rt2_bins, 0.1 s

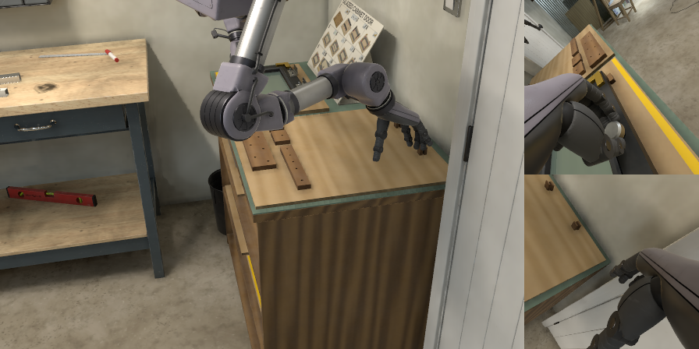R 257 -318 173, -1 -10 -99, 100 5 -2, 96, tips 15 -12 123, 26 105 124, 5 106 125, -16 106 122, -40 102 103. L 301 557 59, 2 0 -100, 36 93 0, 21, tips 15 -28 124, 22 -65 125, 5 -64 125, -12 -43 55, -28 -40 51. Base. Camera -613 -1240 843, 42 76 -51, 86 -50 -4

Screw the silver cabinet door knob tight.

0 128 128 128 128 128 128 0 128 128 128 128 128 128 128 128 128 128 128 128 128 128 128 128 128 128 127 128 101 238 128 131 128 128 128 128 128 126 128 128 128 128 128 128 128 128 128 128
